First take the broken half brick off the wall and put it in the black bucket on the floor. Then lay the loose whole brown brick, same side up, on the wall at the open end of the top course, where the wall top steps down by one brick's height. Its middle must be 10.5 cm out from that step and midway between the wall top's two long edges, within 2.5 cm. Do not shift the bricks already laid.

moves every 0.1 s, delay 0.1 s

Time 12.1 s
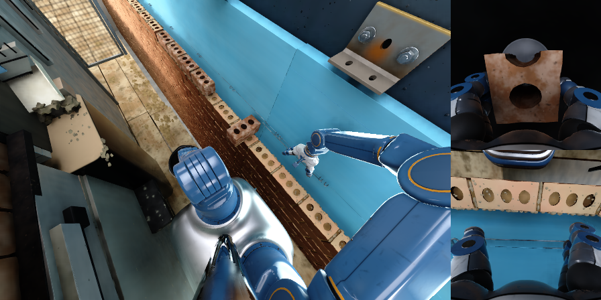C565 R585666316500600500442500582114t500428616i515570617m485570617e585554263 L426785356485597519580500560083t500553616i515447617m485447617e457662318

R500513500e500516497 L499513501e487504517
Le496505507
R500500499
hold
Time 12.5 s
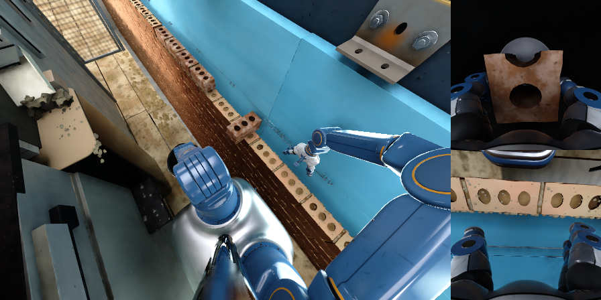C565 R585664316500600500442500582114t500428616i515570617m485570617e585554262 L426783356485597519580500560083t500553616i515447617m485447617e454660322

hold
hold
L499501501t500487500i500512500m501512500
L499500501t500496500i500504500m500504500
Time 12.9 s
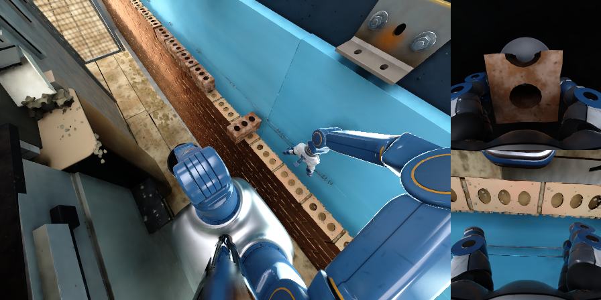C565 R585664316500600500442500582114t500428616i515570617m485570617e585554262 L426784356485597519580500560083t500553616i515447617m485447617e455661320

L501498501t500501500i500499500m500499500
L498495501t500501500i500498500m500498500
L499491497500500500500t500502500i500497500m500498500
L500483497t500508500i500493500m500493500
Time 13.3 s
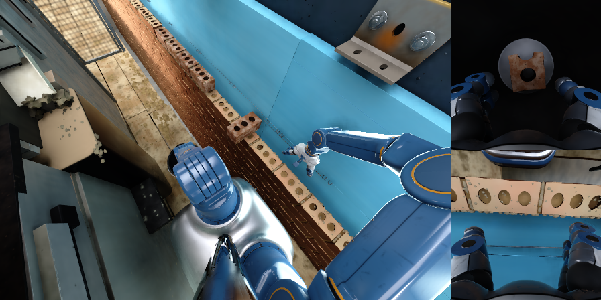C565 R585665316500600500442500582114t500428616i515570617m485570617e585554262 L425781356485597520579500561086t500554616i515445617m484445617e451657323

L501469500t500513500i500488500m500489500
L501457501t500515500i500485500m500488501
L501450501
R500500500 L502448498500501499500
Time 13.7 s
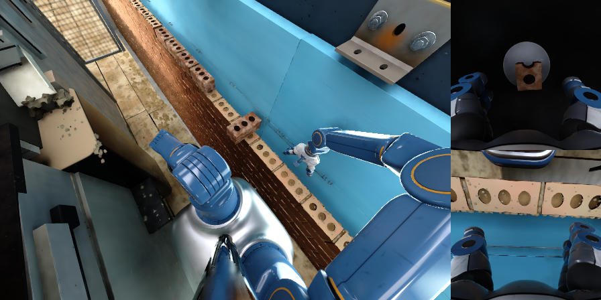C565 R585665316500600500442500582114t500428616i515570617m485570617e585554262 L425761357485597520580500560114t500569616i515430617m484432618e430636327

L505448497500502499500m500496500
L507448498500503500500t500502499
L508447499499505500500
L508445499499507500500t500501500
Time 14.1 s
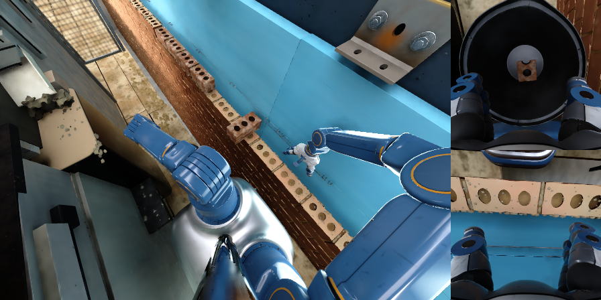C565 R585665316500600500442500582114t500428616i515570617m485570617e585554262 L428740357486597522583500555114t500571616i515429617m484429618e420613330

L513446500500509500500
L519450501500511500500e498453504
L522452502500513500500e504455505
L524452503500515500500
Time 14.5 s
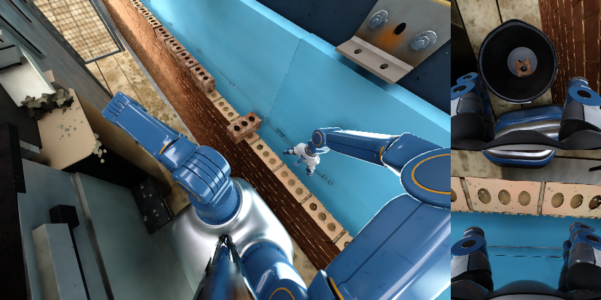C565 R585664316500600500442500582114t500428616i515570617m485570617e585554262 L437713358490596525593500537114t500572616i515429617m484429618e419590332

L525454505500517500500
L526458506500518500500
L529460507501519500500
L530461507501519499500
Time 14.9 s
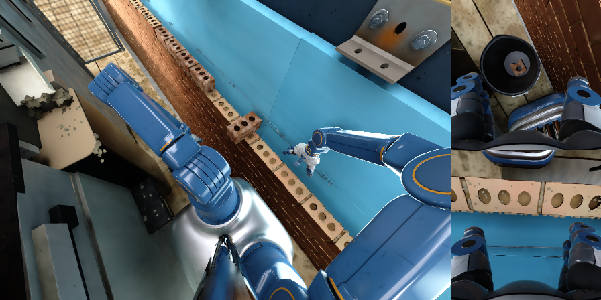C565 R585664316500600500442500582114t500428616i515570617m485570617e585554262 L450694361497596529600500509114t500572616i515429617m484429618e427571335

L531462506500518499500
L532463506501518500500
L534464507501519500500
L535466507501519500500
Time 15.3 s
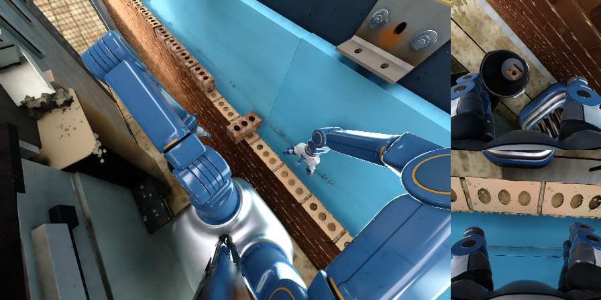C565 R585664316500600500442500582114t500428616i515570617m485570617e585554262 L462679364504595530599500484114t500571616i515429617m484429618e438554336

L538469507501519500500
L541472507501519499500
L544476509501519499500
L546479511501518499500
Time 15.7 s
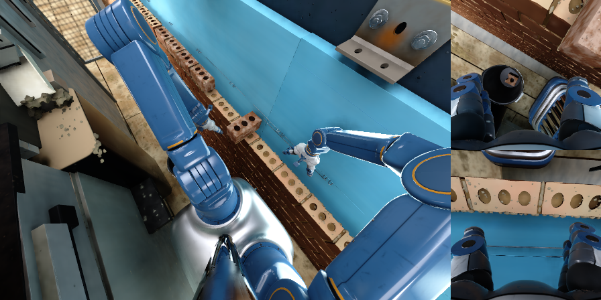C565 R585664316500600500442500582114t500428616i515570617m485570617e585554262 L483666368515595529588501453114t500571616i515429617m484429618e452542336

L549483511501517499500
L550487510501517499500
L552492510501516500500
L554496512501515500500
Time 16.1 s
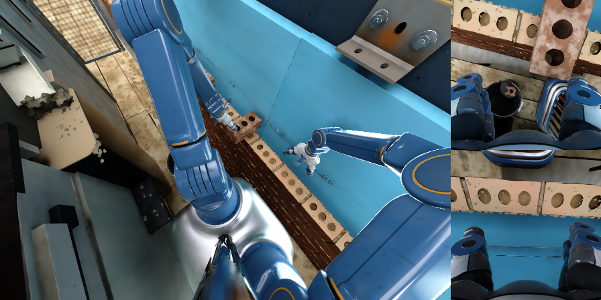C565 R585664316500600500442500582114t500428616i515570617m485570617e585554262 L503661372521594526575501434114t500571616i515429617m484429618e468538339

L553498512500514499500
L548499510500512499500
L537500507501509499500
L525502504501506500500
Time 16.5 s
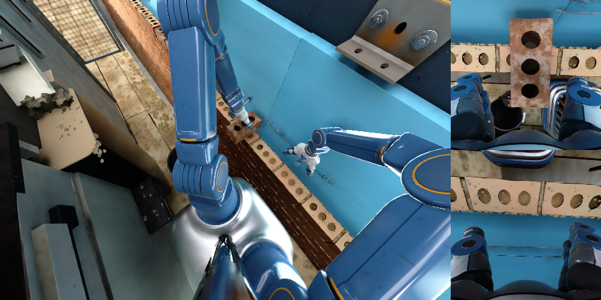C565 R585664316500600500442500582114t500428616i515570617m485570617e584554262 L523661376527594522562500422114t500571616i515429617m484429618e485539342

L512502502500503500500
L504500500
hold
hold
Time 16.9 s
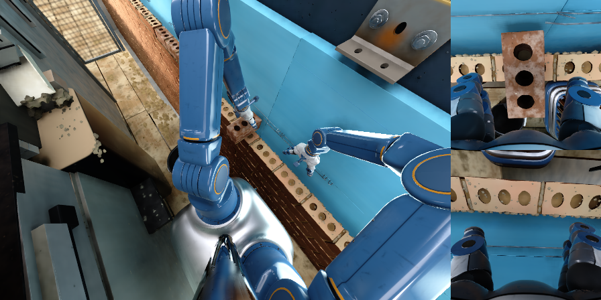C565 R585664316500600500442500582114t500428616i515570617m485570617e585554262 L526661377527594521560500420114t500571616i515429617m484429618e488540343

L500506500
L499514500
L499522499e487522518
L501527499e486527521
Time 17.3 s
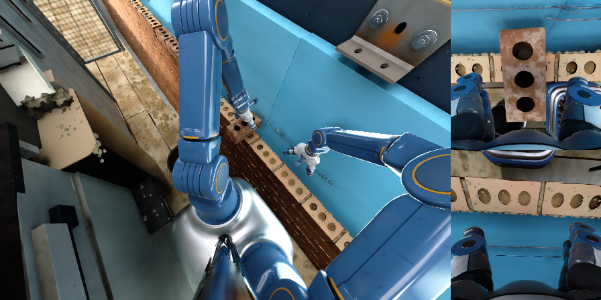C565 R585664316500600500442500582114t500428616i515570617m485570617e585554262 L526669377527594521560500420114t500571616i515429617m484429618e485546347

L501528501e490529519
L500526503e493527515
L499520501e495521511
L499513500e496514507
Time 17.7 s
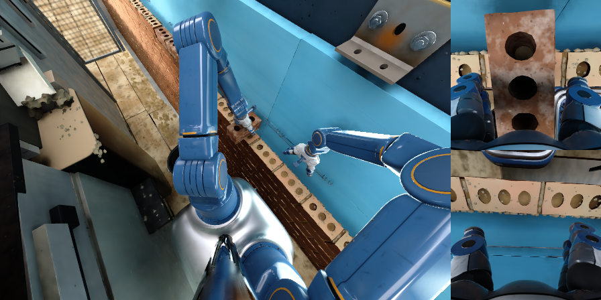C565 R585665316500600500442500582114t500428616i515570617m485570617e585554262 L526679377527594521560500420114t500571616i515429617m484429618e482557354

L500506500m501498499e498507504
Le499503501
Lm500499499
L500501499m500500499
